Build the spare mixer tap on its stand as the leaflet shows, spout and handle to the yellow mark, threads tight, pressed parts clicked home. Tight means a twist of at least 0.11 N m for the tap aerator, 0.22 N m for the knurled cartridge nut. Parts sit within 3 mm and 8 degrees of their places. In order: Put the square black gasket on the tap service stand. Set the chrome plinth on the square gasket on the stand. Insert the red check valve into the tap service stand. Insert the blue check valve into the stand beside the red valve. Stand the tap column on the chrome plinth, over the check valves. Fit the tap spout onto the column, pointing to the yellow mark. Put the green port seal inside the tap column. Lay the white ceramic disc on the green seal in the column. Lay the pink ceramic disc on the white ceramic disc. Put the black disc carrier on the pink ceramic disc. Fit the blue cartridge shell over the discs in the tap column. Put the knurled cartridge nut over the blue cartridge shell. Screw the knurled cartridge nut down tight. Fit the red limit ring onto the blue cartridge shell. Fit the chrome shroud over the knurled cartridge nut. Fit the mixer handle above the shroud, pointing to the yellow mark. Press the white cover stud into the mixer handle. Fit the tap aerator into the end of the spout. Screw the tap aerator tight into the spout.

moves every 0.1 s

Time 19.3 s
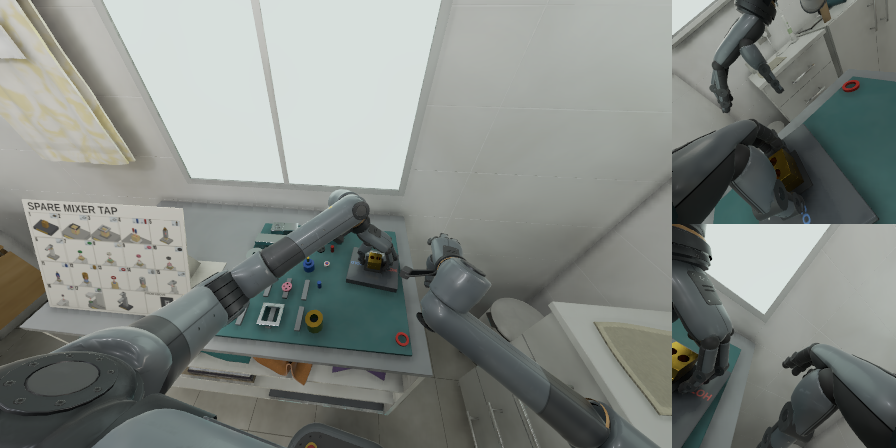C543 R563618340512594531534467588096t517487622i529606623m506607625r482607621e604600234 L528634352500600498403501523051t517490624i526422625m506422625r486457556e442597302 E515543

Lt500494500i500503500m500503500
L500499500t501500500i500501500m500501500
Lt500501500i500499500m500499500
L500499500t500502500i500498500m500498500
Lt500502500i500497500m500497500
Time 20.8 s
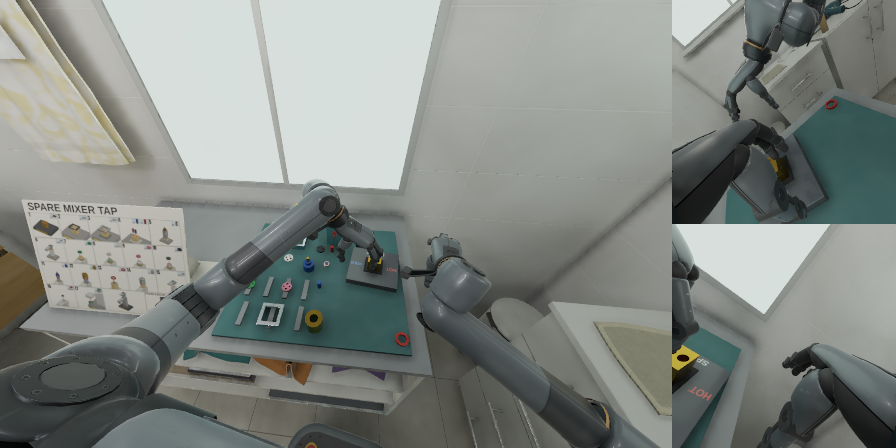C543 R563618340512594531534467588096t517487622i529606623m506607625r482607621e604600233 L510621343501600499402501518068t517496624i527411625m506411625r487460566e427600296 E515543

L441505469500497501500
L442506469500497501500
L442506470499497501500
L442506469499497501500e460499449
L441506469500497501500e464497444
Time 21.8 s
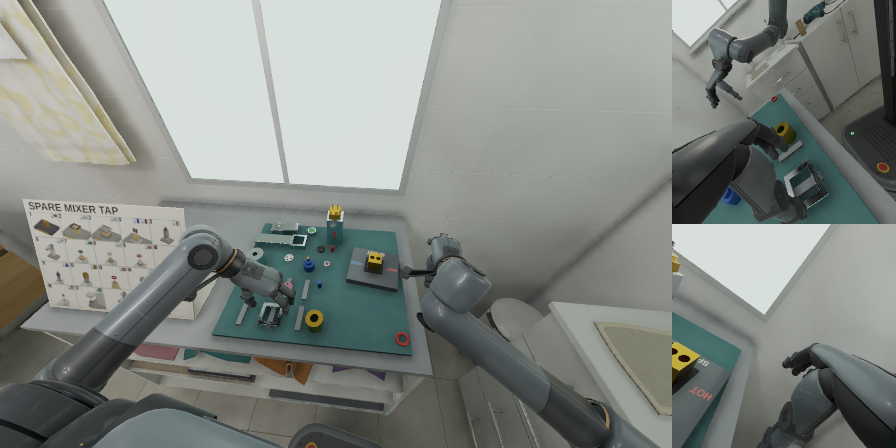C543 R563618340512594531534467588096t517487622i529606623m506607625r482607621e605600234 L456627315500600500400500508068t517496624i527411625m506411625r487460567e391598245 E515543

hold
hold
hold
hold
L500507500t500501500m500499500
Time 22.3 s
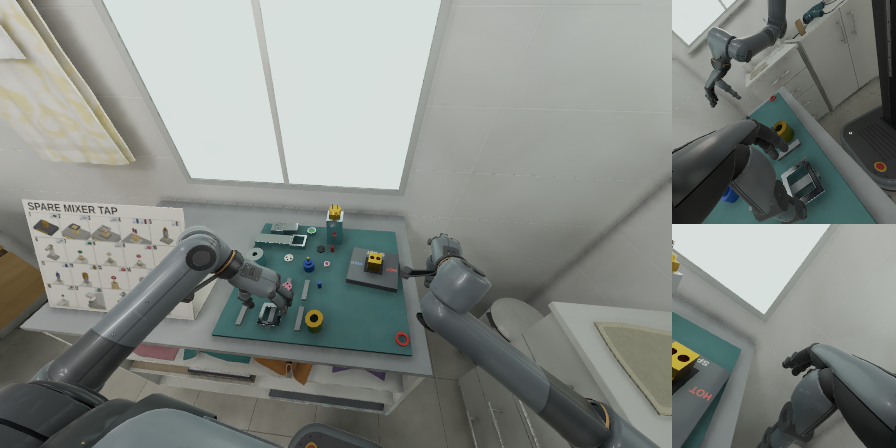C543 R563618340512594531534467588096t517487622i529606623m506607625r482607621e604600234 L455628315499600500400499508068t517496624i527411625m506411625r487460567e391598244 E515543

L499514501500501500500
L499519501
L500521501501501500500
L500518500
L500512499
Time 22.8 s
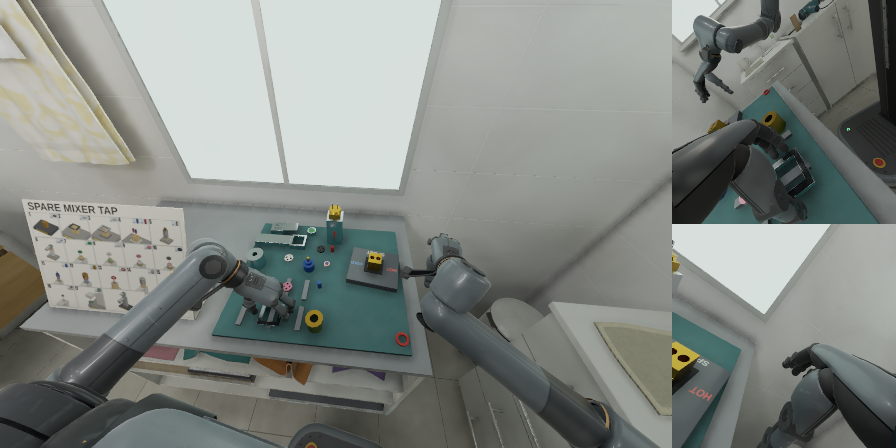C543 R563618340512594531534467588096t517487622i529606623m506607625r482607621e604600234 L455637315499600501400499510069t517497624i527411625m506410625r487460567e391599243 E515543

L500506500500500500500
hold
L500500500
hold
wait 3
Lt500496500i500504500m500505500
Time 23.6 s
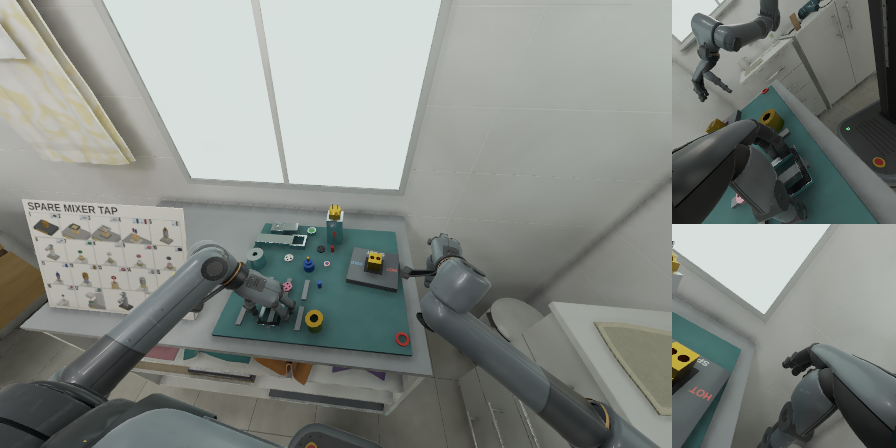C543 R563618340512594531534467588096t517487622i529606623m506607625r482607621e604600234 L455638315499600500400499510069t517497624i527411625m506410625r487460567e392599243 E515543

hold
Lm500505500
Lt500497500i500504500m500505500
Lt500497500m500505500
Lt500497500i500504500m500505500
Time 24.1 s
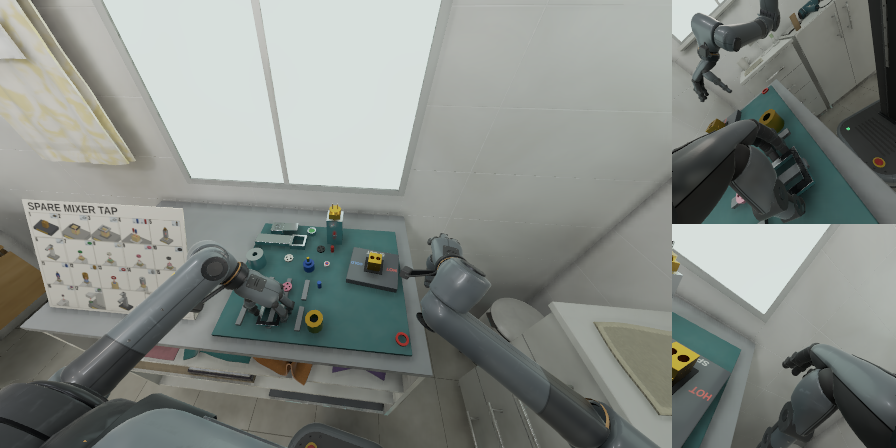C543 R563618340512594531534467588096t517487622i529606623m506607625r482607621e604600234 L455638315499600500400499510058t517492624i527417625m506418625r487460567e392599243 E515543

Lt500496500i500504500m500505500
Lt500501500i500504500m500500499
Lt500498500i500501500m500502500
Lt500490500i500503500m500505499r500500498
Lt501482498i500506499m500509498r500500497
Lt501480498i499508499m500509498
Lt501480498i499509499m500511498r500500497
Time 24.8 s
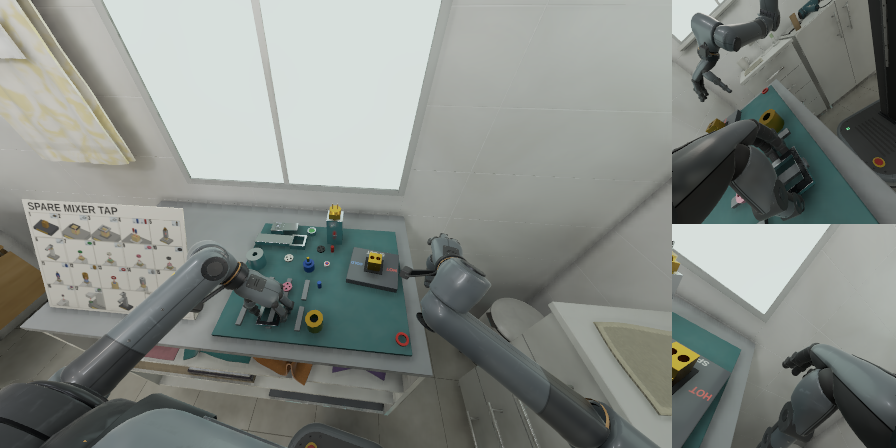C543 R563618339512594531534467588096t517487622i529606623m506607625r482607621e604600234 L455638315499600500400499510054t517490624i527419625m506420625r487460564e392599242 E515543

L502496501i499510499r500500497
L506489503
L516484508500501500500r500500497
L528484515
L539485521500502500500
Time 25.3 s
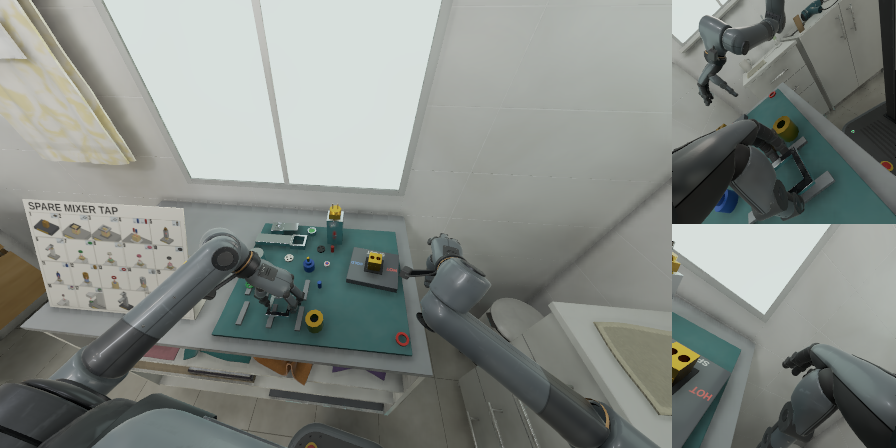C543 R563618340512594531534467588096t517487622i529606623m506607625r482607621e605600234 L464632320499600500401499511054t517490624i527419625m506420625r487460560e393600251 E515543

L547484525i499509499r500499498e522510549
L551483526500502499500
L552483526500502499500
L552483525501502499500r500499498
L551483526501502500500
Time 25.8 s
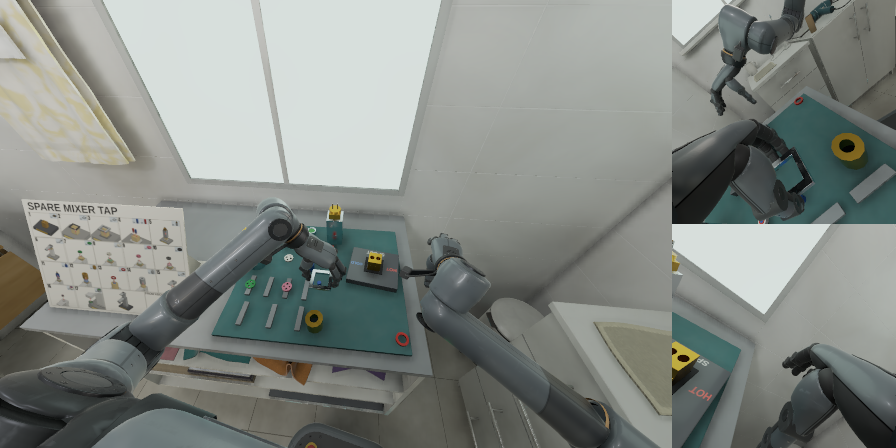C543 R563618339512594531534467588096t517487622i529606623m506607625r482607621e604600234 L491624334499600500401499515054t517490624i527419625m506420625r487458557e408603278 E515543

L551484526500503500500
L552484526
L551484526501502499500
L551484526501502499500
L547492524501502499500
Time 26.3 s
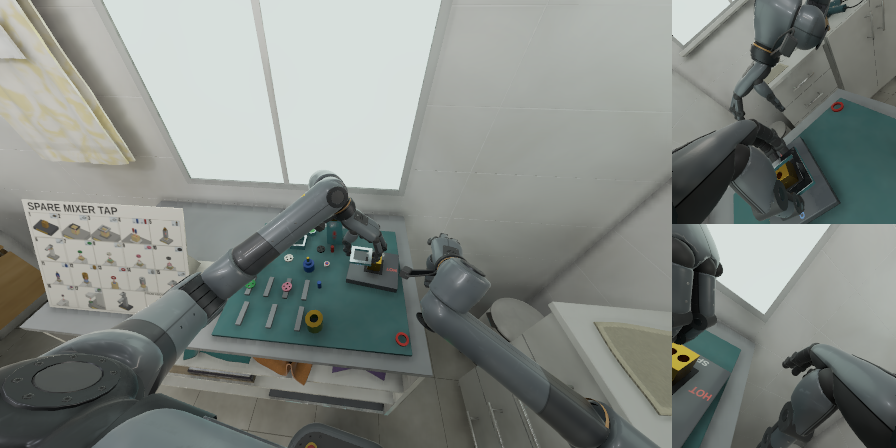C543 R563618339512594531534467588096t517487622i529606623m506607625r482607621e604600234 L519616348499600500402499520054t517490624i527419625m506420625r486458556e431597300 E515543

L539507519501502499500
L525517513
L511520506
L501516501
L499508499500501499500
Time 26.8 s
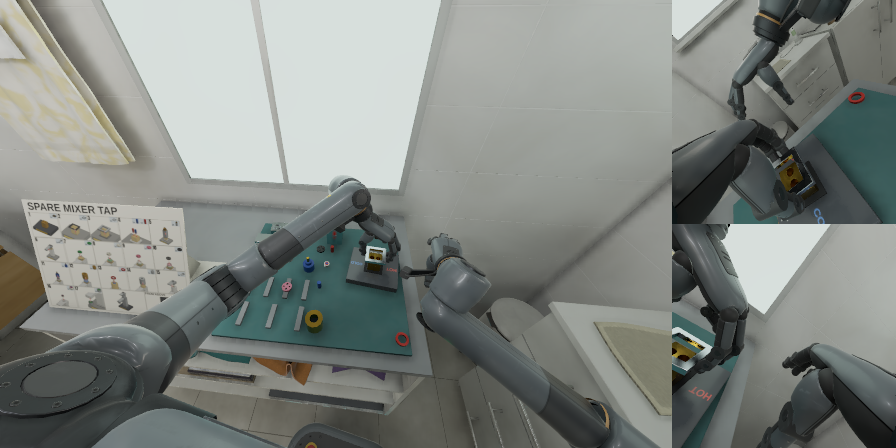C543 R563618339512594531534467588096t517487622i529606623m506607625r482607621e604600234 L528623352499600500402499521054t517490624i527419625m506420625r486458556e441595304 E515543

hold
L500500500
hold
hold
hold
L500500500501501500500
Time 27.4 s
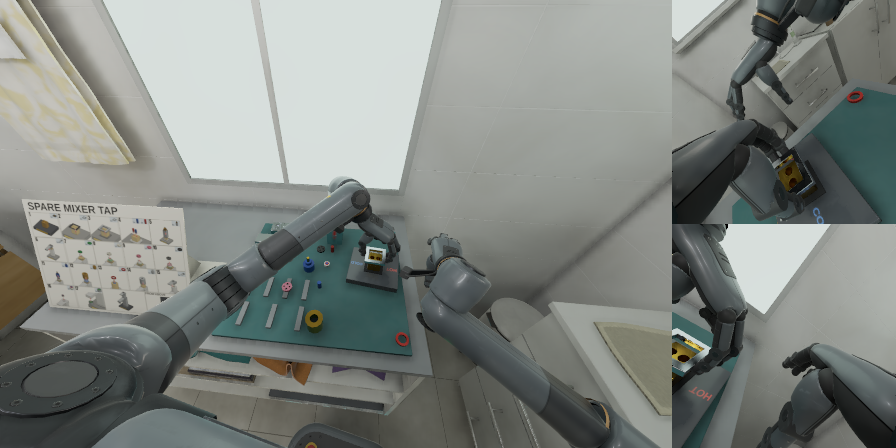C543 R563618339512594531534467588096t517487622i529606623m506607625r482607621e604600234 L528624352500600500402500522054t517490624i527419625m506420625r486458556e441595303 E515543

L501500500501502500500
L501501500501502499500
hold
L499501500
hold
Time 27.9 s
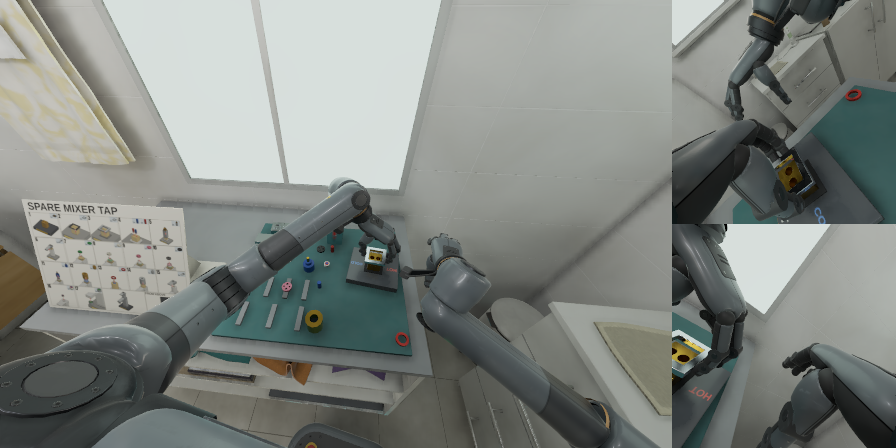C543 R563618339512594531534467588096t517487622i529606623m506607625r482607621e604600233 L528624353500600501403500525054t517490624i527419625m506420625r486458556e441595303 E515543

hold
Lt502480498r500499500
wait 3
L500499499
L501499499500501501500
L501500499
hold
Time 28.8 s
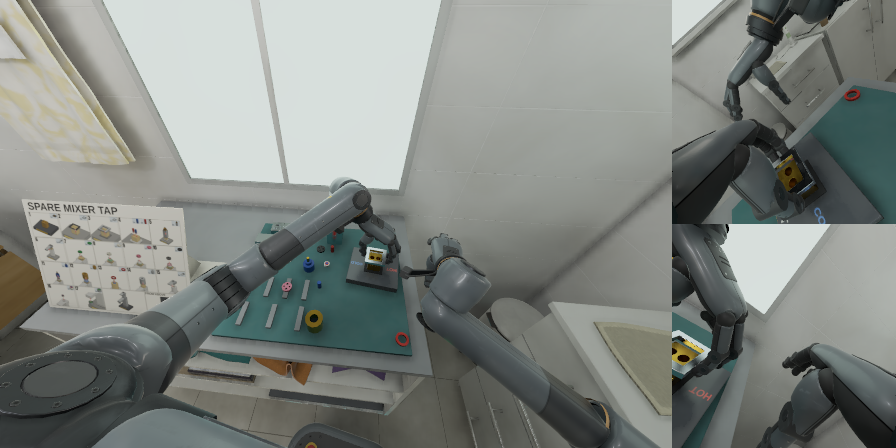C543 R563618339512594531534467588096t517487622i529606623m506607625r482607621e604600233 L528624352499600501403499525054t517490624i527419625m506420625r486457556e441595304 E515543

L500501499
L499503500
L499504500
L500505500
L500505500
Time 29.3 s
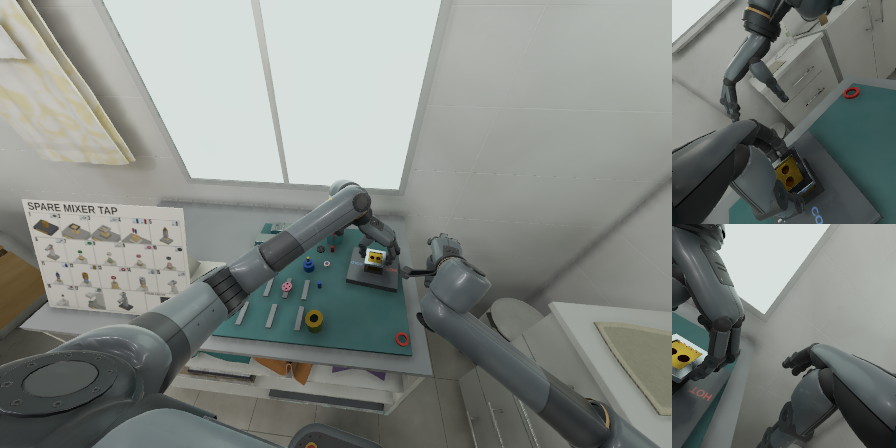C543 R563618339512594531534467588096t517487622i529606623m506607625r482607621e604600234 L528626352500600501403499525054t517490624i527419625m506420625r486457556e441595303 E515543

L500504500
L500504500
L500505499
L500505499
L500504500
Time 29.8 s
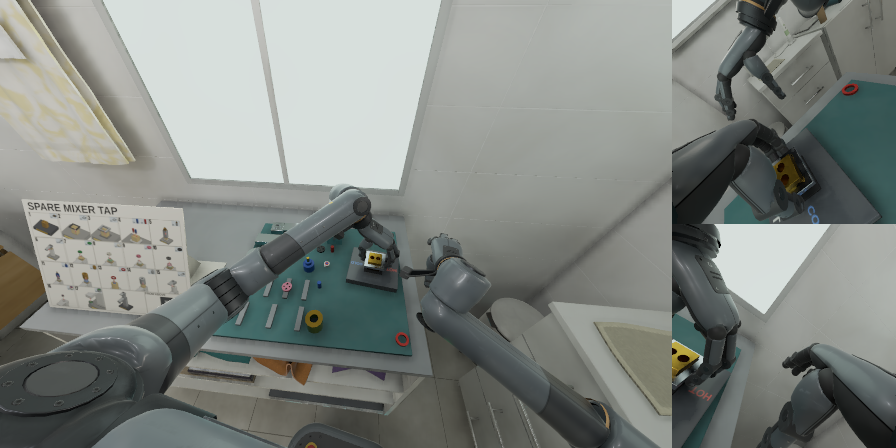C543 R563618339512594531534467588096t517487622i529606623m506607625r482607621e604600233 L528629352499600501403499525054t517490624i527419625m506420625r486457556e441596303 E515543

L500504500
L500504500
L500505500
L500505500
L500505500
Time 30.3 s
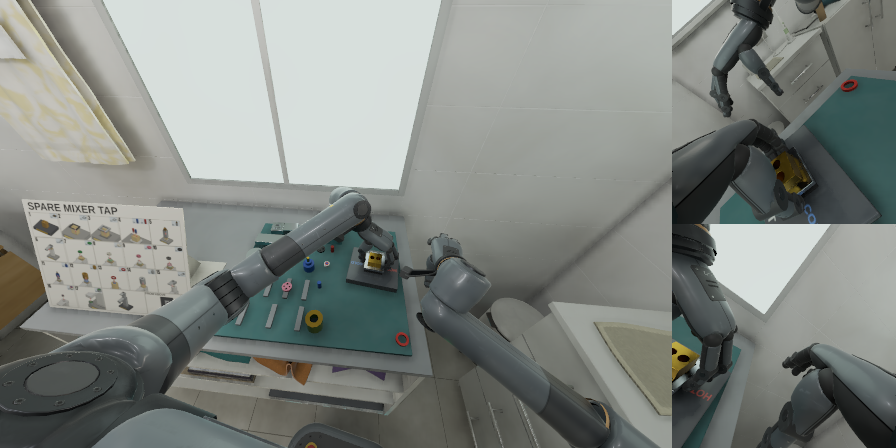C543 R563618339512594531534467588096t517487622i529606623m506607625r482607621e604600234 L528632352500600501403499525054t517490624i527419625m506420625r486457556e441597302 E515543

L500505500
L500503499
L500501499
hold
hold
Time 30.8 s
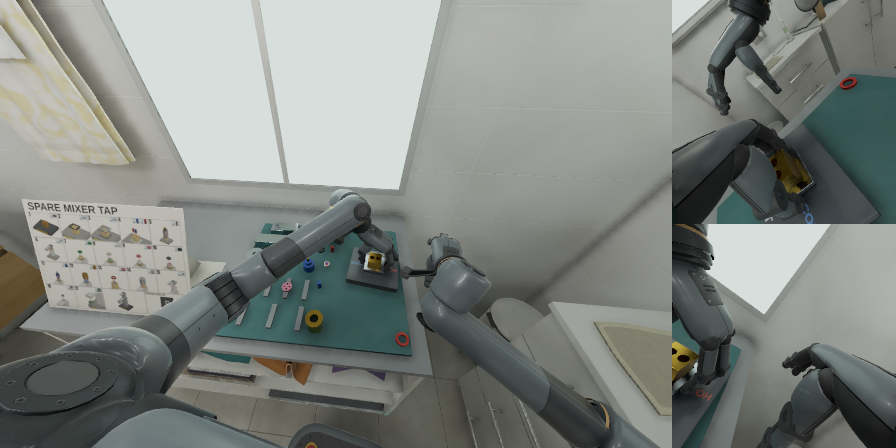C543 R563618339512594531534467588096t517487622i529606623m506607625r482607621e604600234 L528634352499600501403499525054t517490624i527419625m506420625r486457556e442597302 E515543

R498500508500493499500 Lt501490499i500504500m500505499
R496500517500484499500e511487505 L500499500t500499500i500501500m500501500
R494500527500476500500e515480509 Lt500501500i500499500m500499500
R492501534500470501500e515476514 L500499500t500501500i500498500m500498500
R491500537500467501500 Lt500501500i500497500m500498500
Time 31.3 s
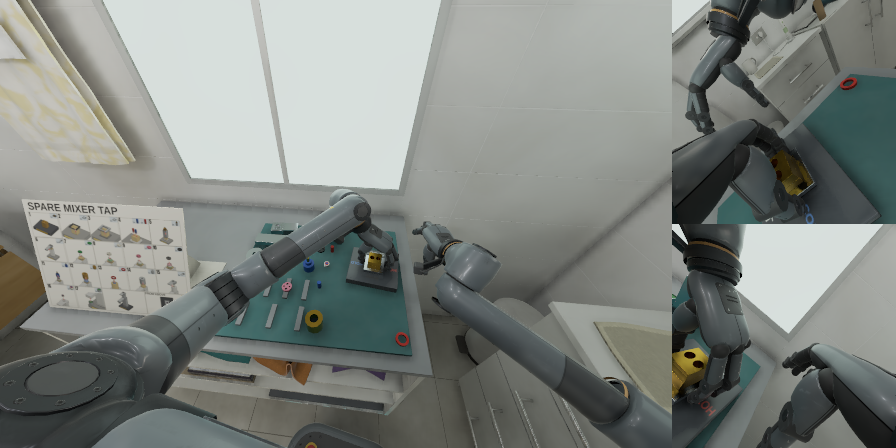C543 R560619353500594533498467594096t517487622i529606623m506607625r482607621e610593238 L528633352500600501403499525058t517492624i527418625m506418625r486457556e441597302 E515543

R491499538500466501500 Lt500502500i500497500m500497500
R492497535500469501500 Lt500507500i501492500m500491500r500502504
R493497532500472501500 Lt500506500r500503506
R494498529501475501500 L499497500t500503500r500502507
R496498527501479501500 L499493500i500499500r500501506
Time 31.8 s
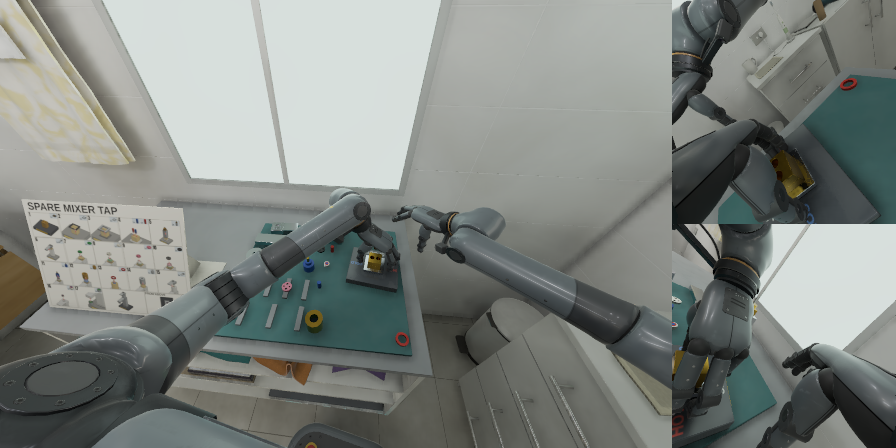C543 R555619370483595528450468580096t517487622i529606623m506607625r482607621e613572255 L528632352500600501403499525072t517498624i528410625m506409625r487460563e441597302 E515543

R497497525501481500500e486481532 L500491500501501499500r500500504
R496497523500481500500 L499489499501502499500r500500503
R494499521500481500500 L496480497503503498500
R493498519500483500500 L490472494504505497500
R494499510500490500500 L475476484505507496500
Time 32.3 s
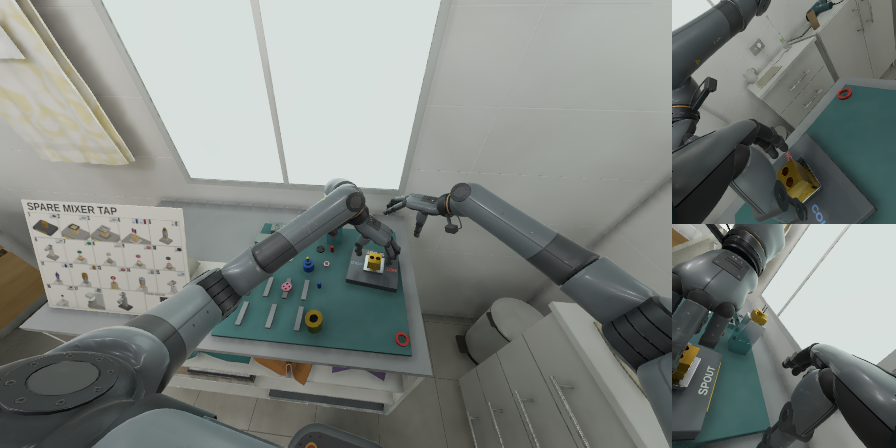C543 R552618381474594520427467560096t517487622i529606623m506607625r482607621e601569271 L525622350504600506405501531071t517497624i528410625m506409625r487460566e438596302 E515543

L461485477506508495500e462512479
R500499499 L452494482508511493500
L450501497509513491500
R501500501500500500500 L458505522509514490500
L470507542508514490500
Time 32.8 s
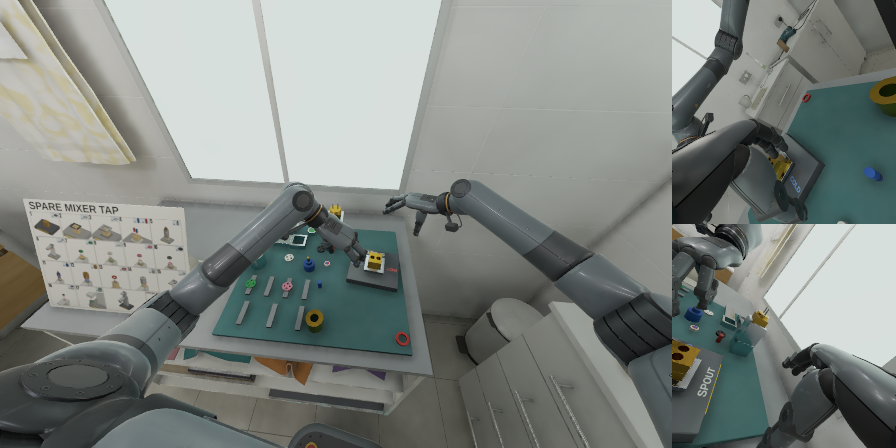C543 R552618381474594521426467559096t517487622i529606623m506607625r482607621e600569273 L502621352522595520415509552071t517497624i528410625m506409625r487460566e419600292 E515543

L477506551507513490500
L481505549507512490500
L486506536506509492500
L491508522503505495500
L495506510502502498500
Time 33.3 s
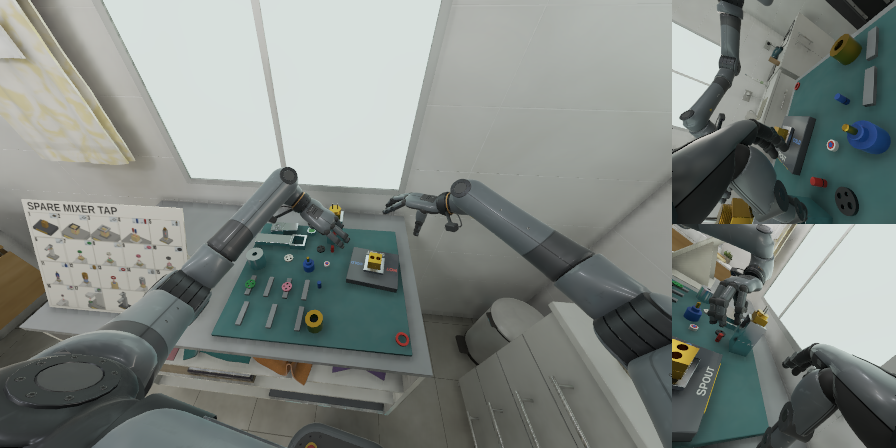C543 R552618381474594520426467559096t517487622i529606623m506607625r482607621e600569273 L495624371539589523427515567071t517497624i528410625m506409625r487460566e424594300 E515543

L499502503
hold
hold
hold
Lt500501500i500498500m500506499
Lt500506500i501493500m500523491
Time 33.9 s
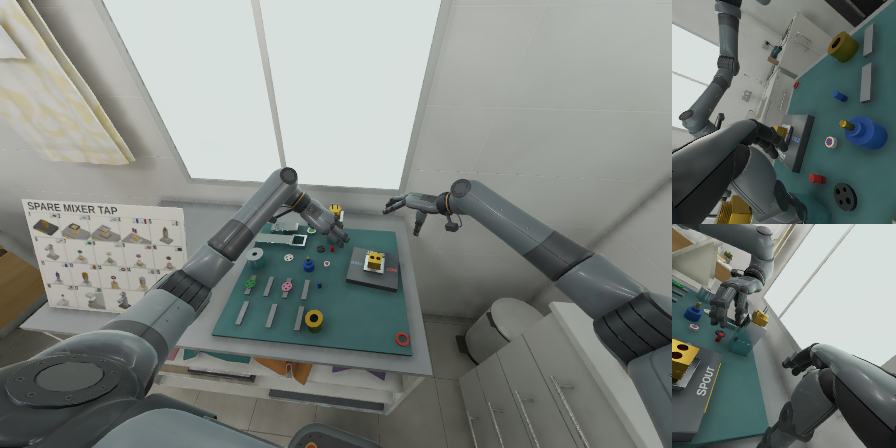C543 R552618381474594520426467559096t517487622i529606623m506607625r482607621e600569273 L495624371539589524427514567071t517498624i528410625m506410625r487460566e424594300 E515543

Lt500512499i501488499m500542470
Lt500513498i501488499m500539456
Lt501510498m500523461
Li500496500m500507478
Lm500501492
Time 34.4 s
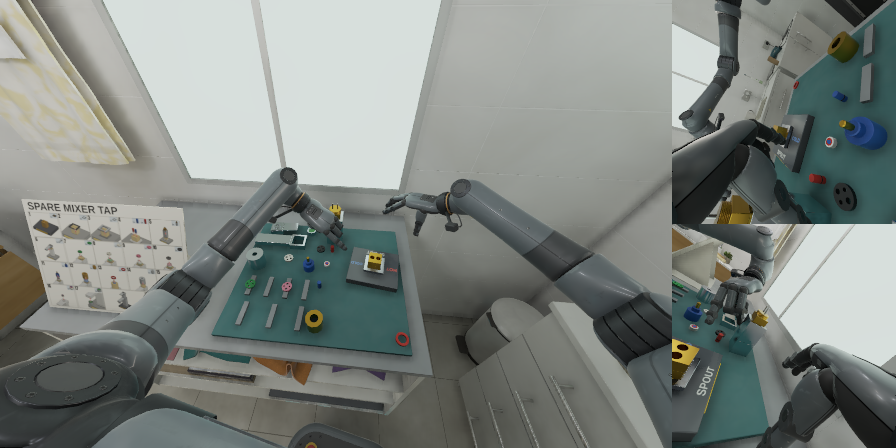C543 R552618381474594520426467559096t517487622i529606623m506607625r482607621e600569273 L495624371539589524427514567070t517512622i529395624m506456578r487460566e424594300 E515543

Lt500501500m500501497
hold
hold
L500505501t500489502i500505501
L500509501499500500500t500488502i499510501
L500507501i499511500
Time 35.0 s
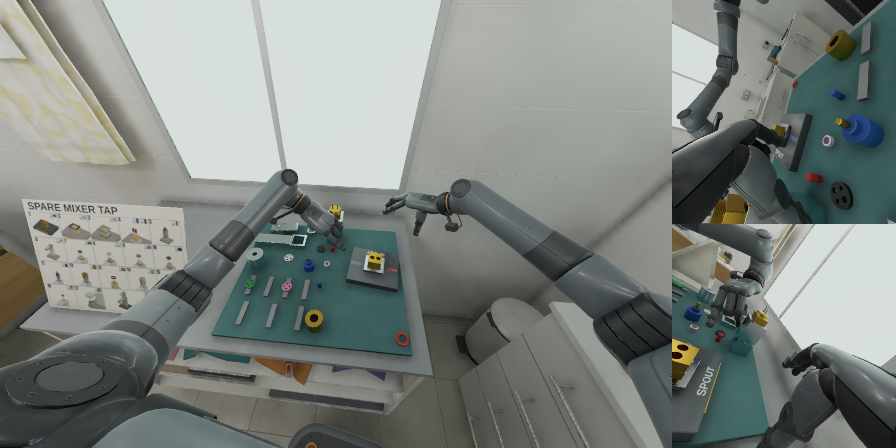C543 R552618381474594520426467559096t517487622i529606623m506607625r482607621e600569273 L495626371539589523427515567060t517505624i528401626m506457575r487460566e425594300 E515543

L499504501t499490500i499509499
L500503500t499489500i499508499
L500503499t500489500i499511500
L500502500t500488500i499512500
L500502501t500489500i499512500
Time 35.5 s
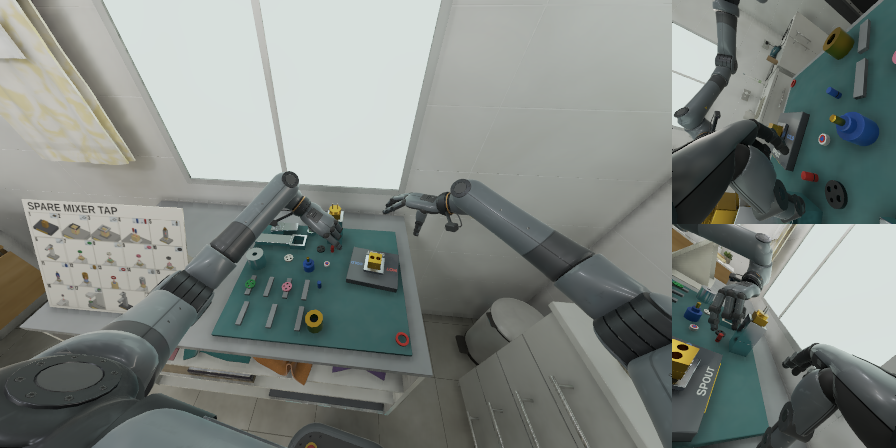C543 R552618381474594520426467559096t517487622i529606623m506607625r482607621e600569273 L495628372539589523427515566036t517490624i527418625m506457575r487460566e425595300 E515543

L500503500t500490500i499512500
L500504500t500492500i499511500
L500509500t500493500i499505500
L500515500t500503500i500502500
L500515499t500497499i499507499m500500499r500500499
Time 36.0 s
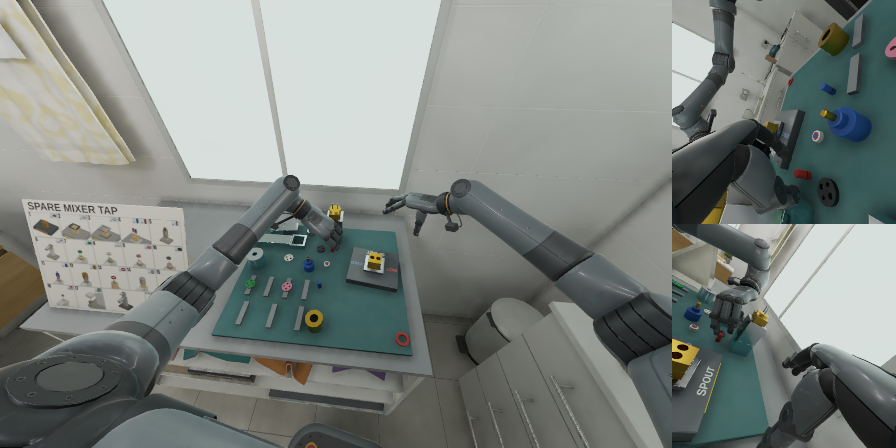C543 R552618381474594520426467559096t517487622i529606623m506607625r482607621e600569273 L495633372539589523427515566018t517479624i526431625m506457575r487460566e426595299 E515543

L500510500t500498500i500502500m500499500r500500501
Lt500495500
Lt500498500i500501500m500500501r500500501
Lt500492498i499508498m500500498r500500498
Lt500498500i500499500m500501500r500500499
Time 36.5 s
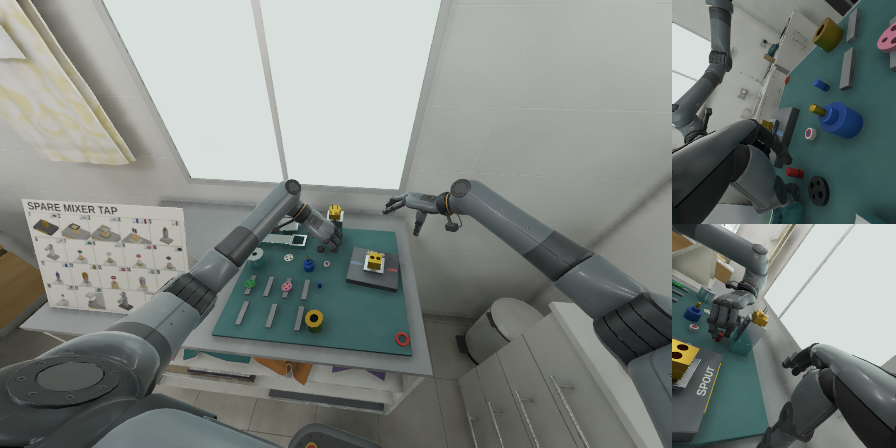C543 R552618381474594520426467559096t517487622i529606623m506607625r482607621e600569273 L495635372539589523427515566012t517475623i525436624m506456575r487460567e426596299 E515543

L500500500
Lm500500501r500500501
hold
hold
Lt500494500i499505500
hold
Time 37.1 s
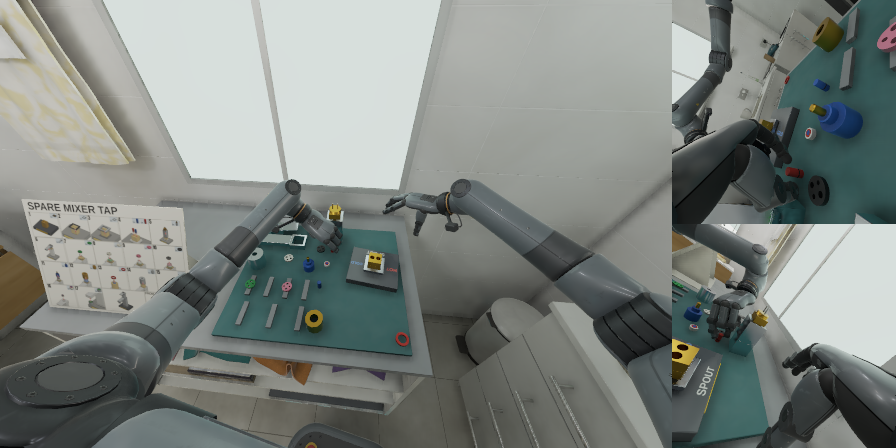C543 R552618381474594520426467559096t517487622i529606623m506607625r482607621e600569273 L495635372539589523427515566012t517474624i525434625m506456575r487460567e426596299 E515543

Lt500494500
Lt500495500i499505500
Lt500495500i500505500
Lt500495500i500505500
Lt500495500i499506500
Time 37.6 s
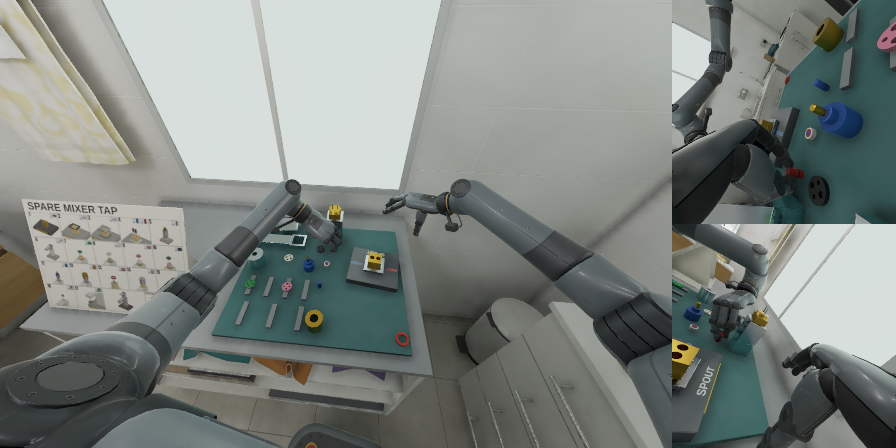C543 R552618381474594520426467559096t517487622i529606623m506607625r482607621e600569273 L495635372539589523427515566001t517466624i525441625m506456575r487460567e426596299 E515543

Lt501497499i500504499
Lt501493497i499508496m500500498r500500498
Lt502489495i499512494m500500497r500500497
Lt502488496i499511495
Lm500500497r500500497
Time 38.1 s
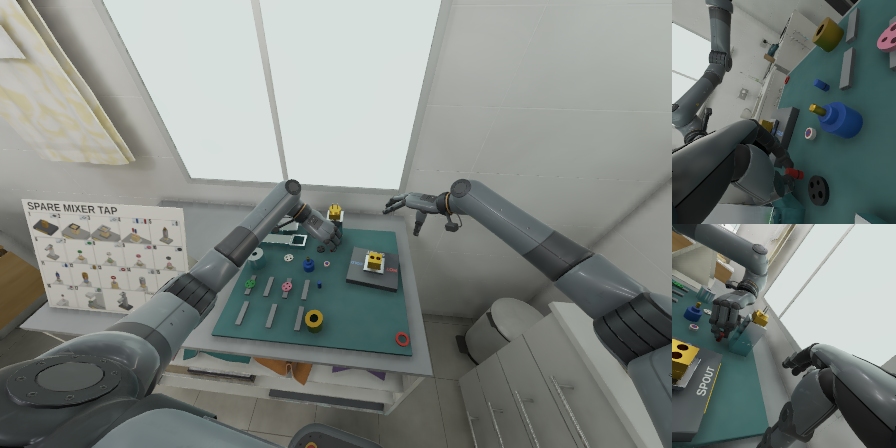C543 R552618381474594520426467559096t517487622i529606623m506607625r482607621e600569273 L495635372539589523427515566000t516465623i524443624m506456572r487460564e426596299 E515543

Lm500500497r500500497
Lm500500497
Lm500500497r500500497
L500495500500501500500
L500487500m500500497r500500497
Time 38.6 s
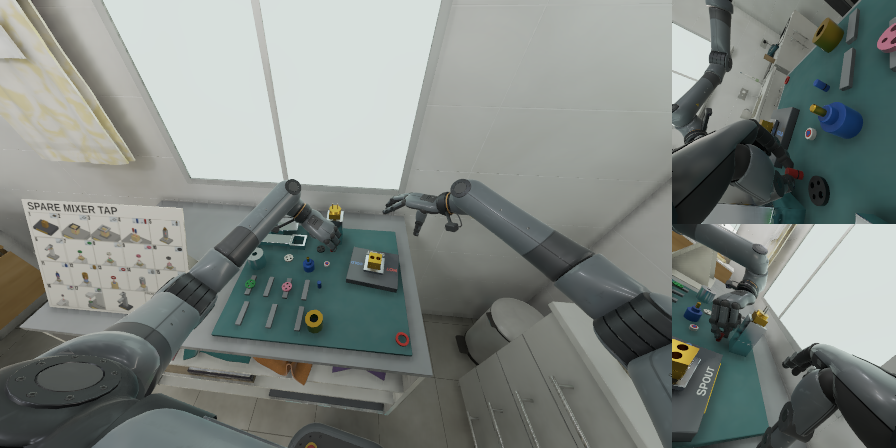C543 R552618381474594520426467559096t517487622i529606623m506607625r482607621e600569273 L495635372539589523427515567000t516464623i524443624m506456568r487460560e426596299 E515543

L504478497499501500500
L511471493498502499500m500500497r500499498
L523471487497504499500
L537477481497504498500
L546483476497505498500t504489497m500499499r500499499
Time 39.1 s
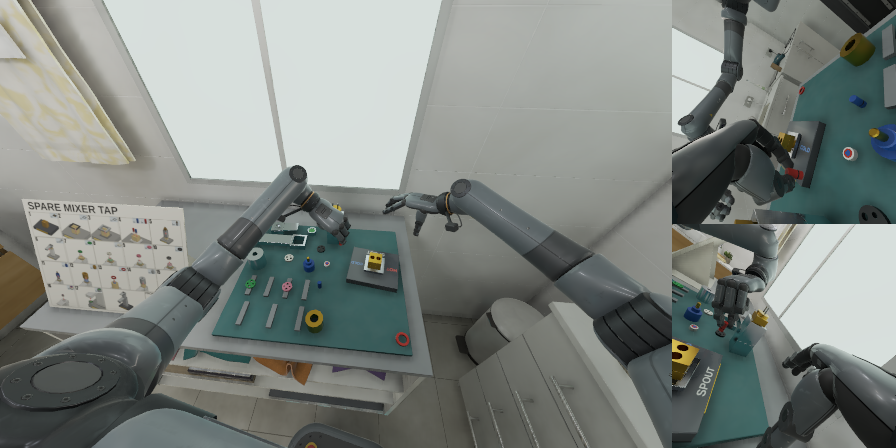C543 R552618381474594520426467559096t517487622i529606623m506607625r482607621e600569273 L505621366542589518431518570000t516464623i524443624m506456564r487459558e429594301 E515543

L548487474496505498500
L545489476496505498500
L539492478497504499500
L530495483498503499500
L520500489
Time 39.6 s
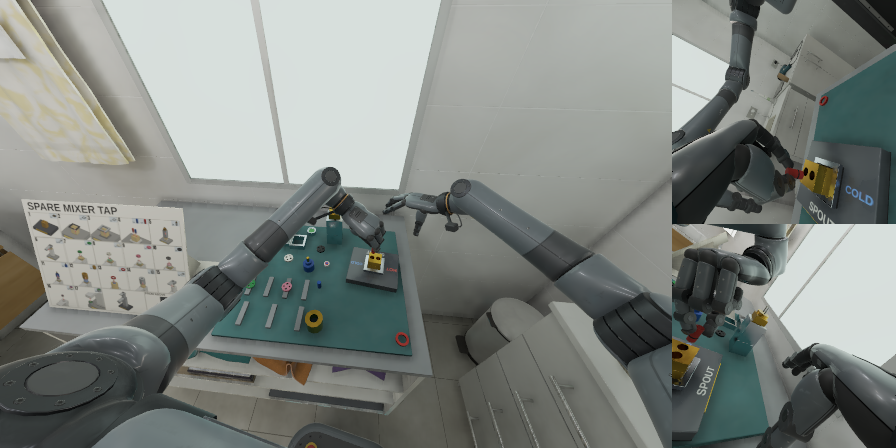C543 R552618381474594520426467559096t517487622i529606623m506607625r482607621e600569273 L527616354545589509437524574000t516464623i524443624m506455564r487458557e439595303 E515543

L511503494499501499500
L504502498
hold
hold
hold
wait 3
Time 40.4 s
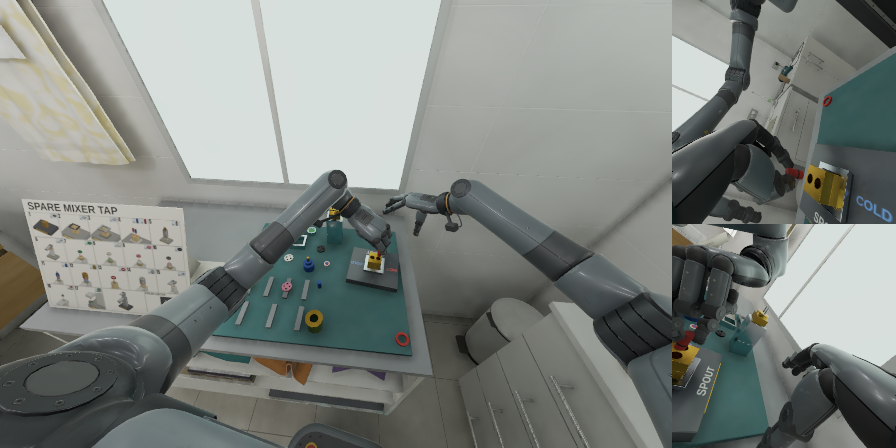C543 R552618381474594520426467559096t517487622i529606623m506607625r482607621e600569273 L530617353546589508438525574000t516464623i524443624m506455564r487458557e441596303 E515543

L500501499503500501500
L499503498505500501500
L499503498504500500500
L499504499502500500500
hold
